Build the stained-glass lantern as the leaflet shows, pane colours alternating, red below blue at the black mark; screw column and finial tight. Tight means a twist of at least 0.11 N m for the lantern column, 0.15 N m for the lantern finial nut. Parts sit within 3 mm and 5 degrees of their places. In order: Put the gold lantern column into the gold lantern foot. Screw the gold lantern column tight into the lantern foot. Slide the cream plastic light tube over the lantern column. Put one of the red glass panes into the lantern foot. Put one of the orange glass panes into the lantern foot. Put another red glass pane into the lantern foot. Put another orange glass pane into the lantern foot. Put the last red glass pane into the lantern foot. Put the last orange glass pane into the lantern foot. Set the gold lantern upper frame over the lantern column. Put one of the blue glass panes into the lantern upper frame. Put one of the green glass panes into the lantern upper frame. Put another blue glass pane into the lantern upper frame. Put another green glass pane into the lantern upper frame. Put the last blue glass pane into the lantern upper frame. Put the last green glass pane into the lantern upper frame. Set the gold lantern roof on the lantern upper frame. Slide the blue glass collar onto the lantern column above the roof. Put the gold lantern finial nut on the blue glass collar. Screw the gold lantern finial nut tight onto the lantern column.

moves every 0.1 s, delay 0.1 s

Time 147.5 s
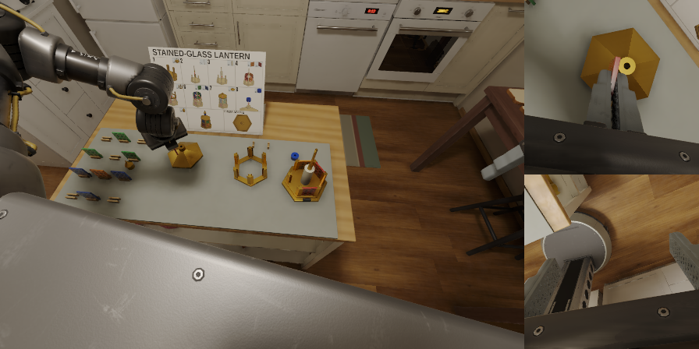C559 R617583295500600500597500474110e638489240 L433640364478588542589500546004e403543343 E515559

L557496487500520500500e543497516
L559496488500521499500e549493515
L558496488500521500500e551488512
L558495489500520500500e550492509
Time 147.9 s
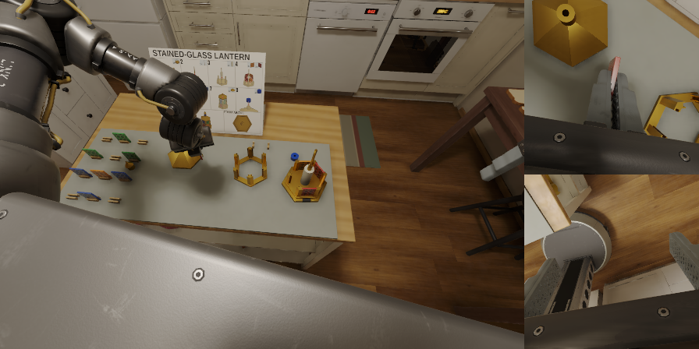C559 R617583295500600500597500474110e638490240 L460638358493588546599500515004e423540349 E515559

L559496488499519500500e546496506
L558497489499519500500e542500504
L558497490500519499500e540501502
L558497490500518499500e537502500
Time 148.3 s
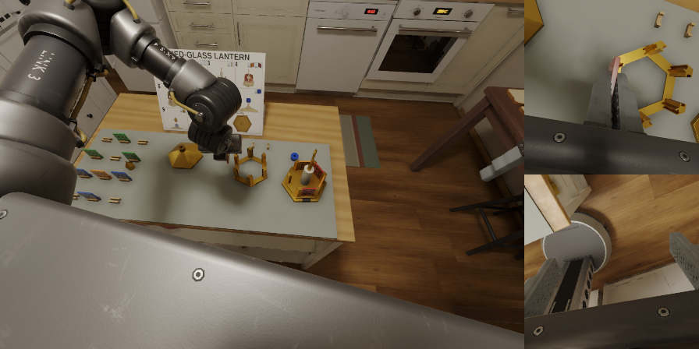C559 R617584295500600500597500474110e638490241 L481638354503589546600501491004e441540351 E515559

L559498491500517499500e537501498
L559497492500516500500e536503497
L560498492500516500500e534504496
L557500493500514499500e533505495
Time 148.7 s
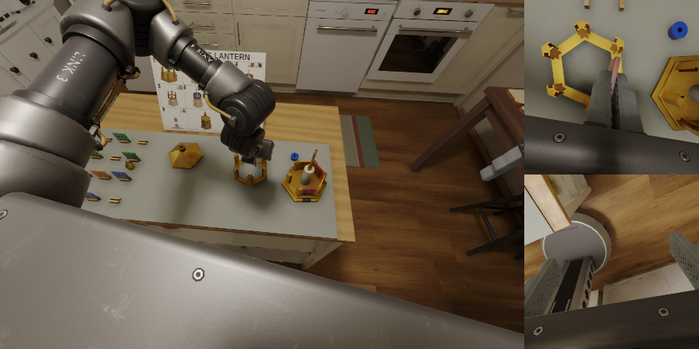C559 R617583295500600500597500474110e638490240 L506636350514589544595501467004e457540349 E515559

L555502495500513499500e529511495
L545504496500510499500e522515496
L533507498500507499500
L517510499500504499500
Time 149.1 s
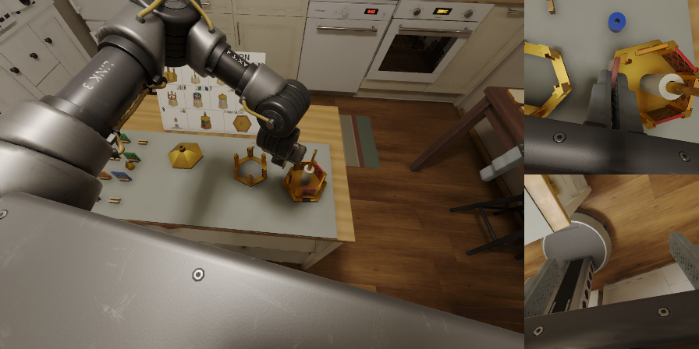C559 R617583295500600500597500474110e638490240 L527637348522589541588500452004e467545347 E515559

L506511500
L500508500
hold
hold
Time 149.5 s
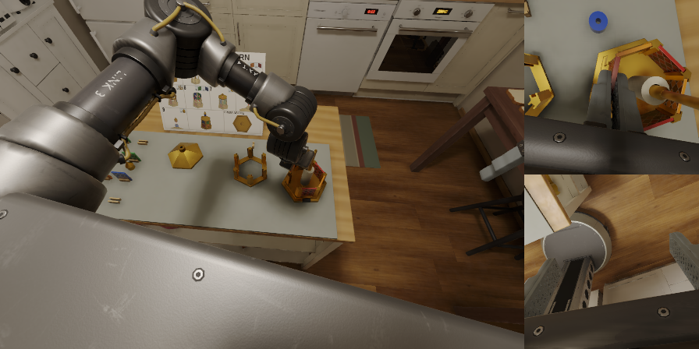C559 R617583295500600500597500474110e638490240 L530641348524589540587500450004e468548347 E515559

hold
hold
L500501500
L500502500
L500503499
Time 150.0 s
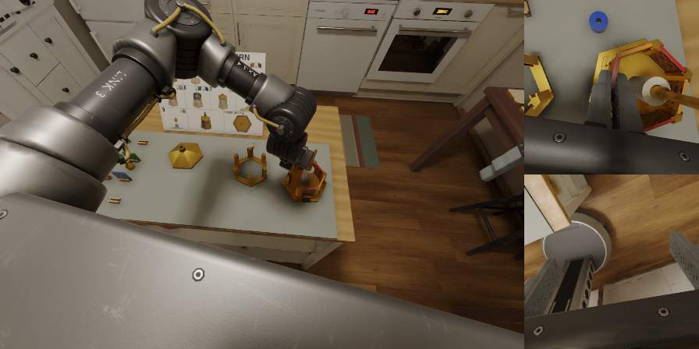C559 R617583295500600500597500474110e638490240 L530642348523589540587500450004e468549347 E515559

L500505499
L500506500
L499506500
hold
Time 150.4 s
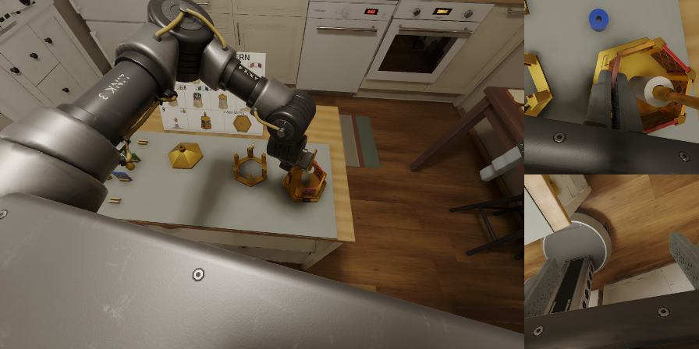C559 R617583295500600500597500474110e638490240 L530644348523589540587500450004e468550347 E515559

hold
hold
L500509500
L500519500
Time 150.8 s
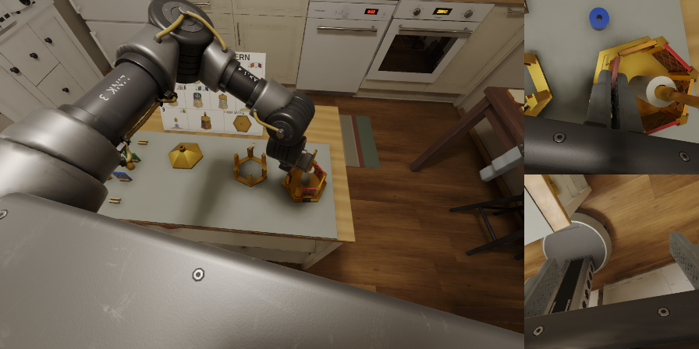C559 R617583295500600500597500474110e638490241 L530645348523589540587500450004e468552347 E515559

L500524500
L500523500
L500517500
L500510500
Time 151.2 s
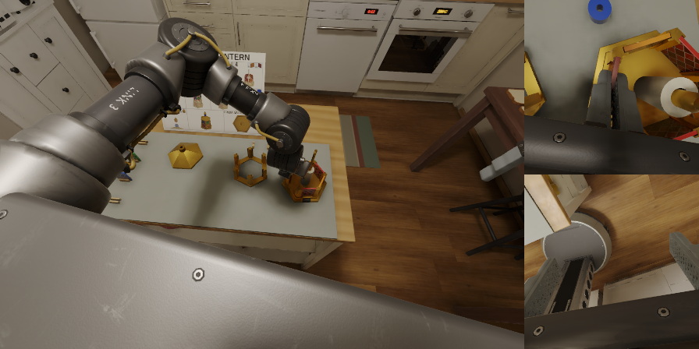C559 R617583295500600500597500474110e638490240 L530654348523589540587500450004e468559347 E515559

hold
L500501500501500500514
L500500500500500501511
hold
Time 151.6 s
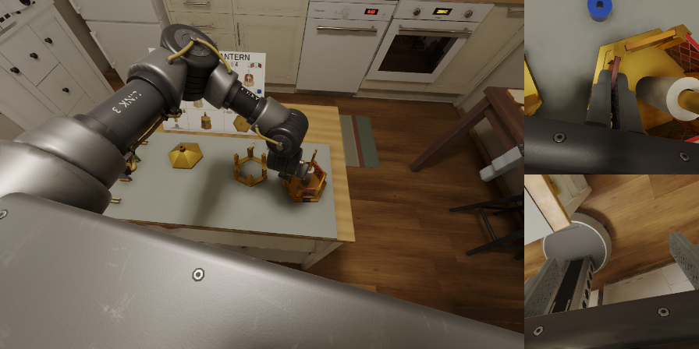C559 R617583295500600500597500474110e638490240 L530656348523588541587500450016e469560347 E515559

L500500500500500500500
hold
hold
hold
hold
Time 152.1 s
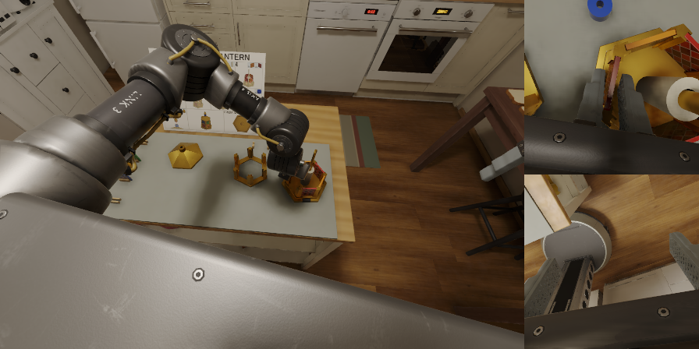C559 R617583295500600500597500474110e638490240 L530656348523588541587500450015e469560346 E515559

hold
L500490500
L499481500e500483502
L493480500500498500500e498482502
L485485500500496500500e493485504
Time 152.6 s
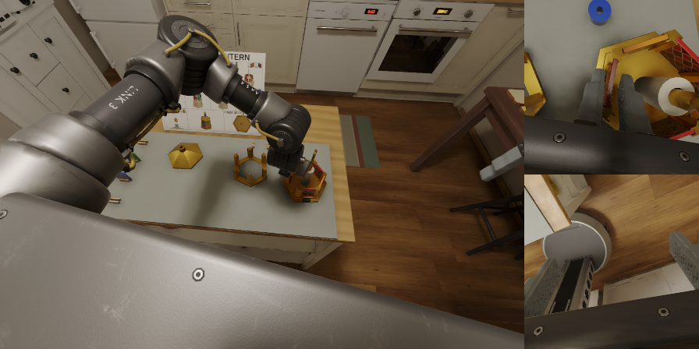C559 R617583295500600500597500474110e638490241 L528649348522588541587500451015e468555347 E515559

L471488501500493500500
L457490502500490500507
L447494502500486500500
L444495502500484500500
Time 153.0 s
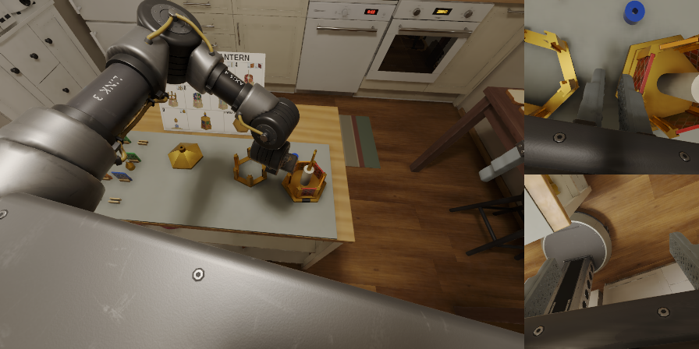C559 R617584295500600500597500474110e638490241 L513646349517588544593500463022e459551349 E515559

L442496501500483501500e477491505
L442497501500481501500e482485502
Re500501499 L442498501500480501500e484481501
L441498502500480500500e480484501
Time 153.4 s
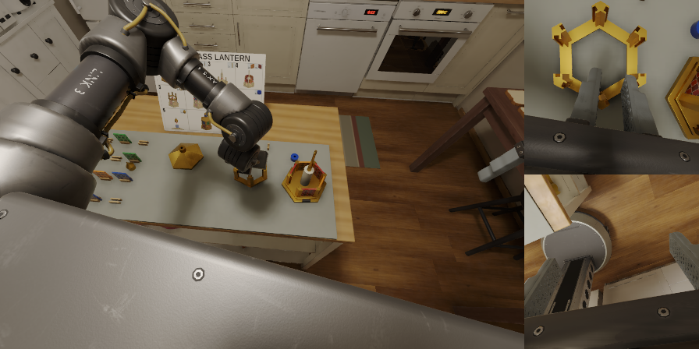C559 R617585295500600500597500474110e638490241 L489645349506588547599500488022e450547351 E515559

L440499501500479500500
L441497501500478501500
L440499501499477501500
L441499501500477501500
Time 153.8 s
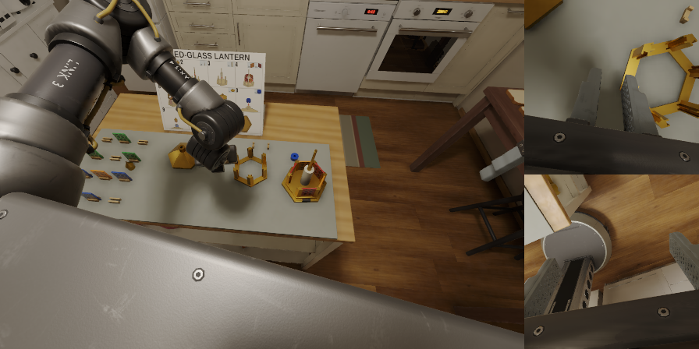C559 R617583295500600500597500474110e638490240 L465644350491589546598500519022e438543351 E515559

L441500500500477501500
L441500500500477501500e459496494
L440501500500476500500e454495491
L441501499500477500500
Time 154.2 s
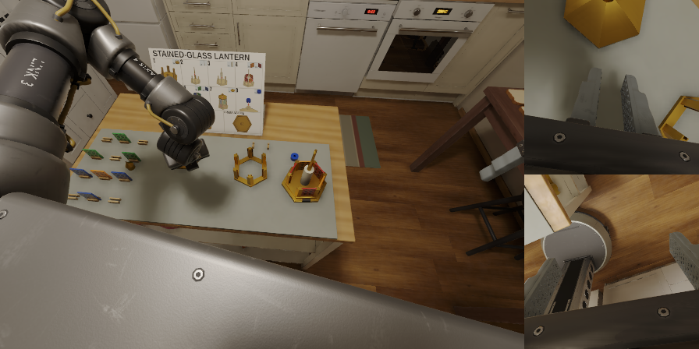C559 R617583295500600500597500474110e638490240 L440644350476588540586500551022e420542348 E515559

L441501499500477500500
L442501499500478500500
L442501499500478501500
L443501499500478501500
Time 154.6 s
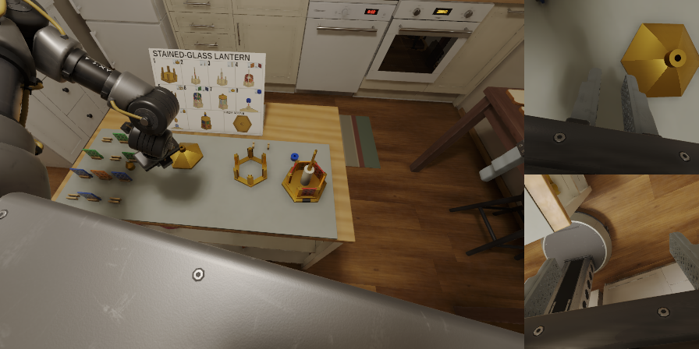C559 R617583295500600500597500474110e638490240 L416644350465588531566500575022e398541340 E515559

L442502498500478500500
L443502499500480500500
L442503498500481500500
L442503499500481500500e461508465
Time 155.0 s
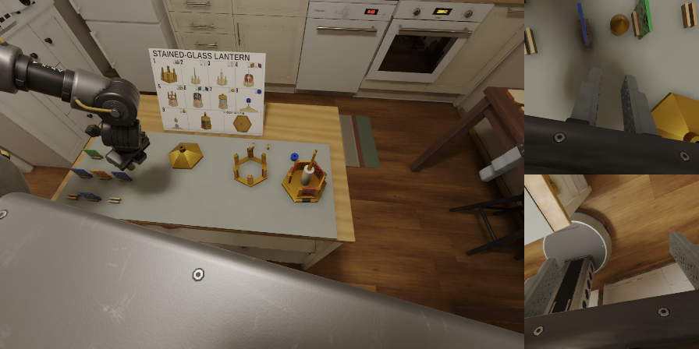C559 R617583295500600500597500474110e638490240 L392645349458589519541500591022e378543327 E515559

L443504499500482501500e464514464
L445505499500484501500e470517468
Re500498500 L449507499500486501500e476515471
L455508499501488500500
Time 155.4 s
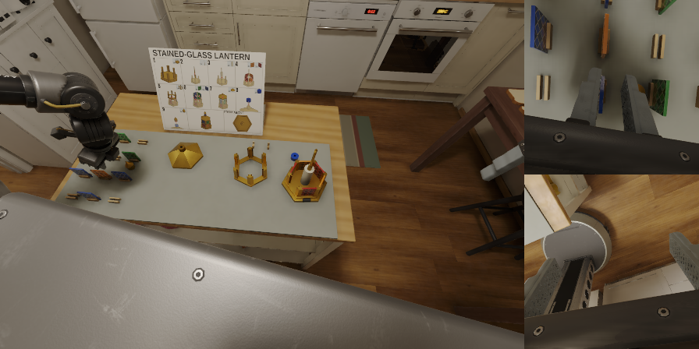C559 R617583295500600500597500474110e638490240 L369647349454589508518501598022e366548314 E515559

L468508499501492500500
L482507500500496501500
L493504501500498501500
hold
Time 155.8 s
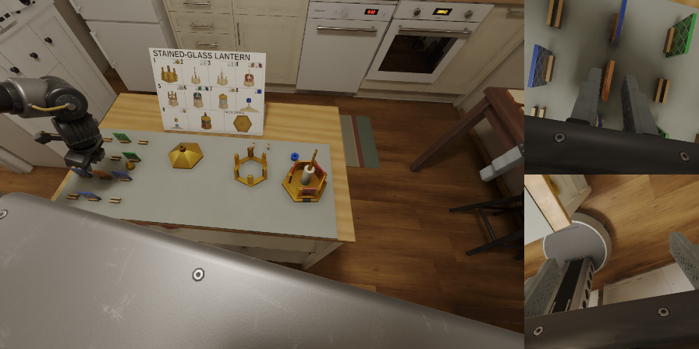C559 R617583295500600500597500474110e638490240 L360650349453588504509501600022e363550310 E515559

hold
L500500499
hold
hold
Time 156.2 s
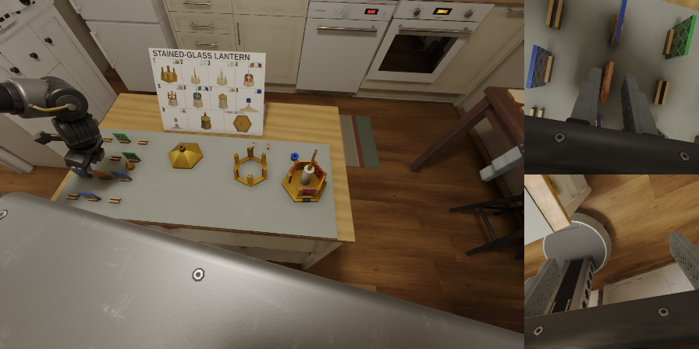C559 R617583295500600500597500474110e638490240 L360650349453588504509500600022e363550310 E515559

L501509500e499507500
L501517500500501500500e502512502
L501522499e503512504
L501520500e503510504
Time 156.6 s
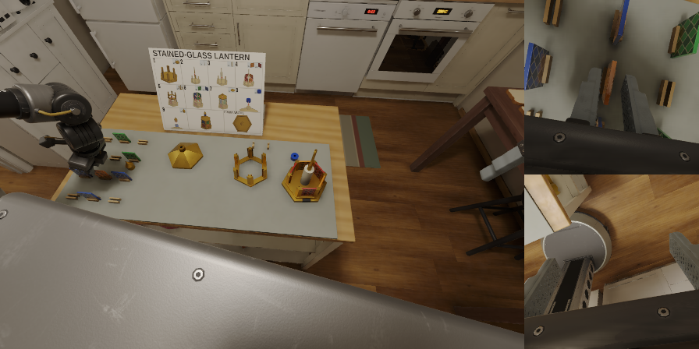C559 R617583295500600500597500474110e638490240 L360657349453588504510501599022e364554311 E515559

L500515500e502509502
L500508500e500508499
L501503500e500505499
Le499501499
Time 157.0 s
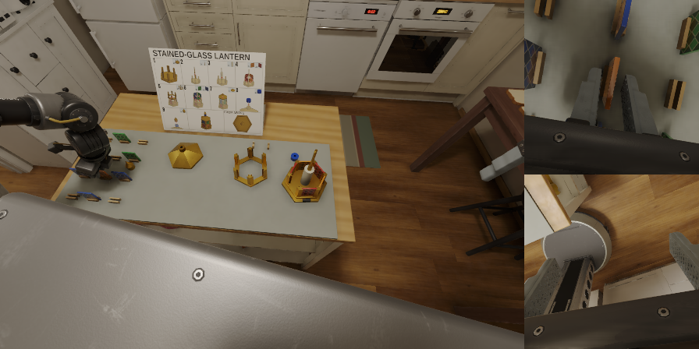C559 R617583295500600500597500474110e638490240 L360660349453588504510501599022e365557312 E515559

hold
L500500500500500500478
hold
hold
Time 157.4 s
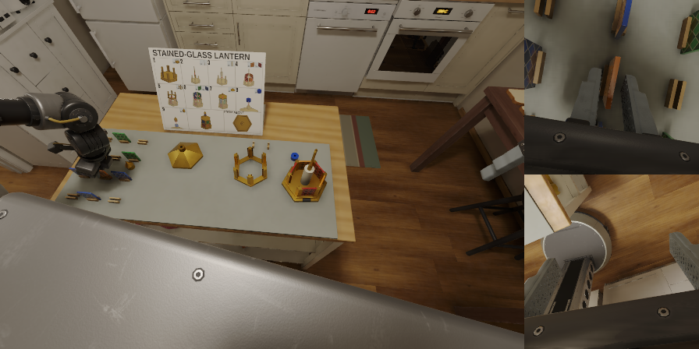C559 R617583295500600500597500474110e638489240 L360660349453588504510500599019e365557312 E515559

hold
hold
hold
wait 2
L500490500
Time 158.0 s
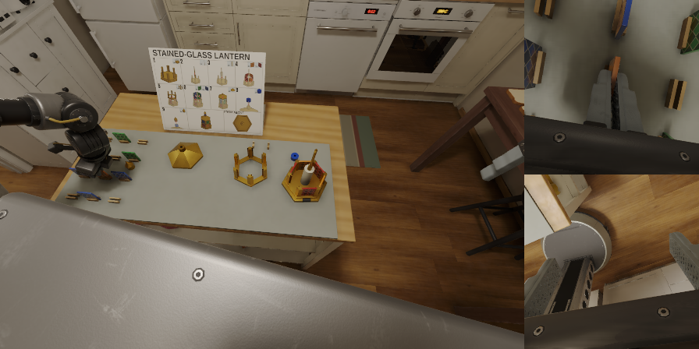C559 R617583295500600500597500474110e638489240 L360660349453588504510500599004e365557312 E515559

L501478501500501500500
L509468504500509500500
L521463508500517500500
L535464511500524500500
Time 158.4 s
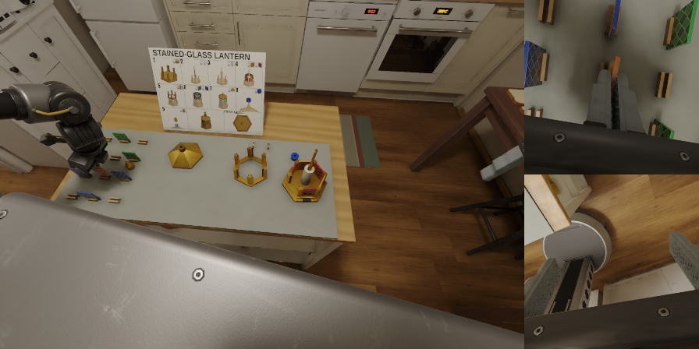C559 R617583295500600500597500474110e638489240 L364648350455588510522500597004e362553308 E515559

L545469514500529500500
L553475516500533500500
L557479516500535500500e508490513
L557484514500535500500
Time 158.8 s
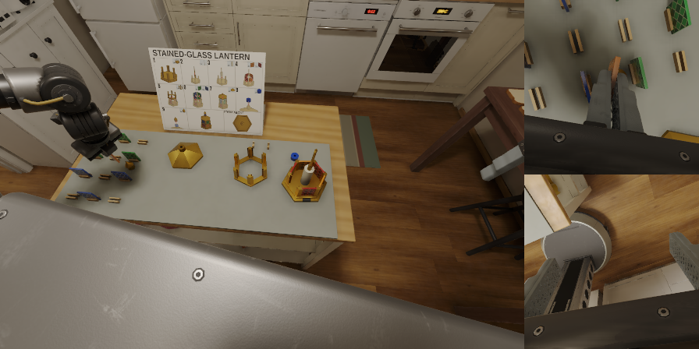C559 R617583295500600500597500474110e638489240 L385637356463588529563500578004e363550310 E515559

L555486511500535500500
L555489509500536500500
L554490508500537500500
L554492507500537499500
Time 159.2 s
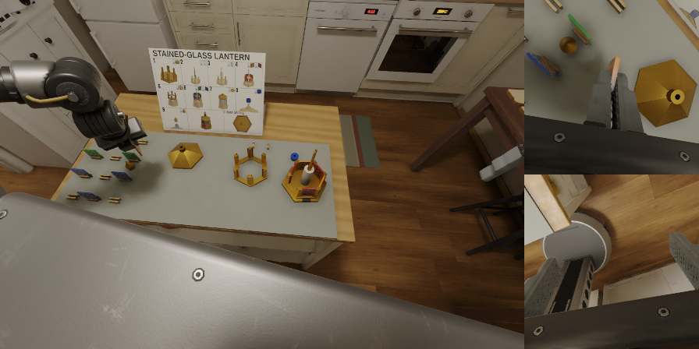C559 R617583295500600500597500474110e638490240 L407633361482588544593501537004e366548315 E515559

L552493506500536499500
L552493504500536499500e503497504
L551494502500536499500
L552494501500536499500
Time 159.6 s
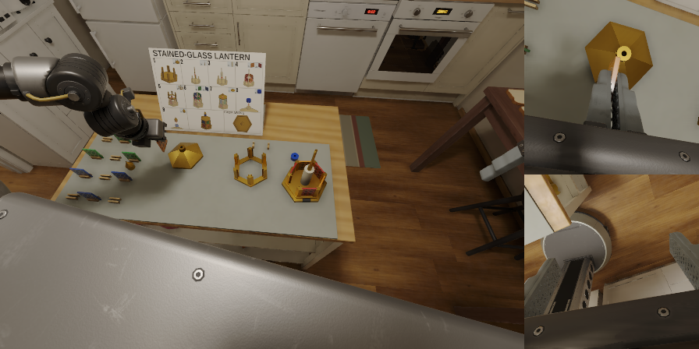C559 R617583295500600500597500474110e638490240 L429630362506588547599501486004e368547317 E515559

L552496500499537499500
L550496499499537499500
L550497498500536499500
L550498496500536499500
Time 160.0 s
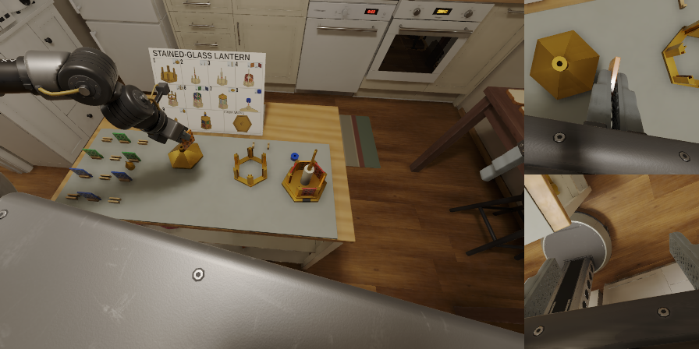C559 R617583295500600500597500474110e638490240 L450628362528589537579500439004e373548322 E515559

L550498495500537500500e522499521
L550498493500537500500e527495524
L549498492500536499500
L549500491500535499500
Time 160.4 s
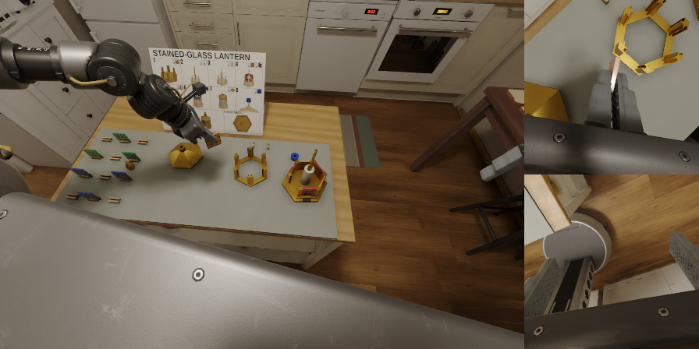C559 R617583295500600500597500474110e638489240 L473627358544588515531500405004e383547332 E515559

L549500490500536500500
L550501488500537500500
L551502487500536500500
L551503485500536500500e557496525
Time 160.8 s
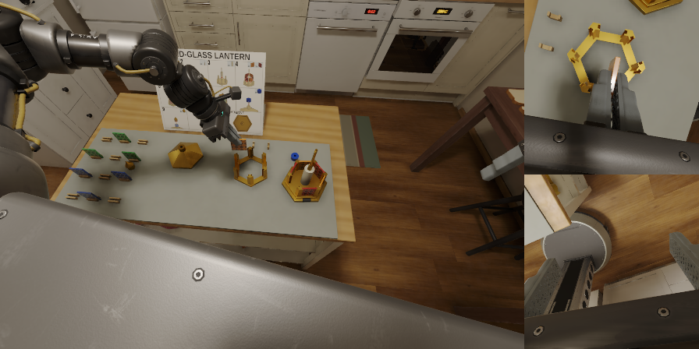C559 R617583295500600500597500474110e638489240 L494628353546588491480500402004e402547343 E515559

L551504483500536500500e563496522
L552506481500535500500e569497518
L552509478500534500500e572498514
L550512475500532500500
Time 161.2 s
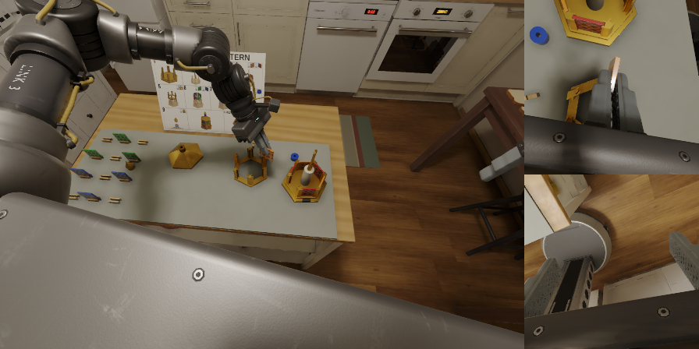C559 R617583295500600500597500474110e638490240 L515632345535588470435500424004e430546350 E515559

L547514473500530500500
L537517474500524500500
L526517477500518500500
L513515486500510499500
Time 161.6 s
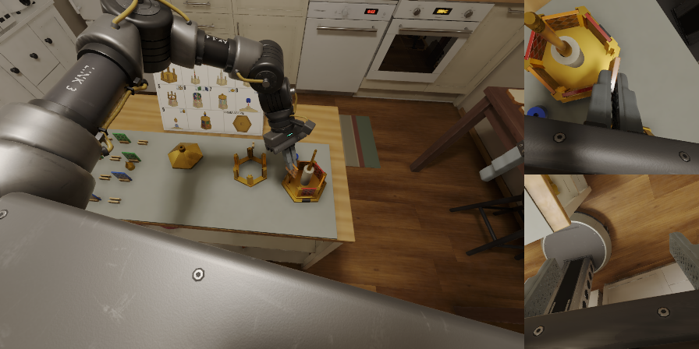C559 R617584295500600500597500474110e637490241 L528638336524588460415499447004e455548350 E515559

L505513494
L500508499
L499503500
hold
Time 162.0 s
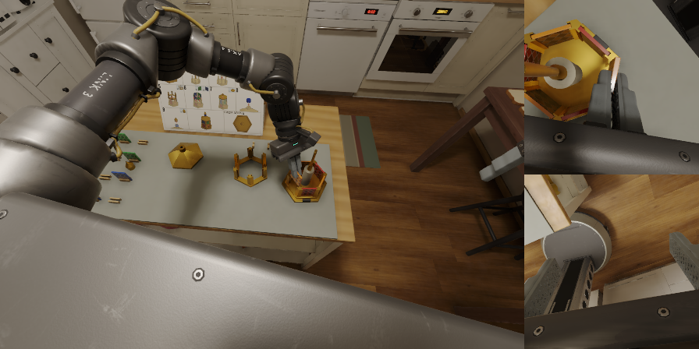C559 R617583295500600500597500474110e638490240 L530641334524588459413500450004e458551349 E515559

hold
hold
L500500500
L500501500
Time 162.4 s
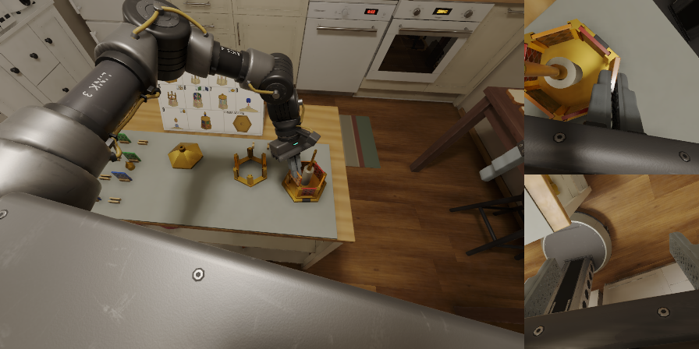C559 R617583295500600500597500474110e638490240 L530641334524588459414500450004e458551350 E515559

L500503500
L500505500
L500505500
L500506500
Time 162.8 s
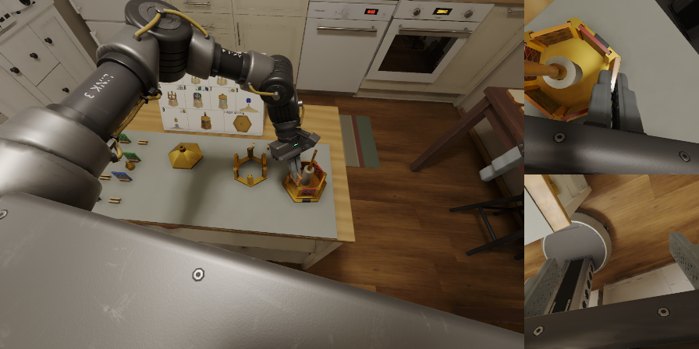C559 R617583295500600500597500474110e638490240 L530643334524588459413500450004e458552350 E515559

L500505500
L500503500501500500500
hold
hold
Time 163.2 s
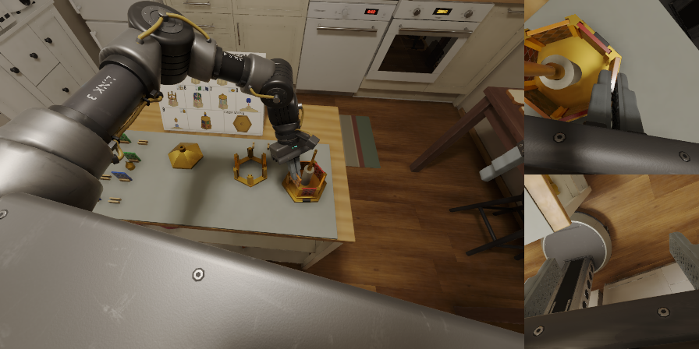C559 R617583295500600500597500474110e638490240 L530644334523589460413500450004e459553349 E515559

L500509500
L500518500
L500524500
L500524501
